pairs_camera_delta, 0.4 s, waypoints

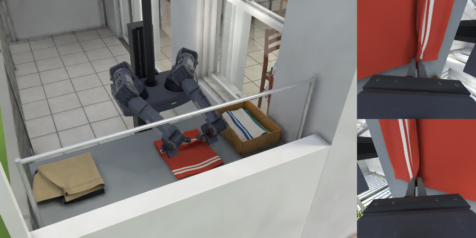R -67 170 1948, -25 33 91, 35 91 -23, 5. L 140 110 2026, -25 33 91, -36 -91 23, 5. Base. Camera 2143, 0 -80 -60

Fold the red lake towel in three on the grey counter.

R: position x=+0 y=-1 z=-3 rotation rx=-1.5 ry=+0.6 rz=-0.7 grip=+19 | L: position x=+0 y=-1 z=-3 rotation rx=-2.0 ry=+0.8 rz=-1.1 grip=+20 | base forward=+0 left=+0 turn_left=+0.0
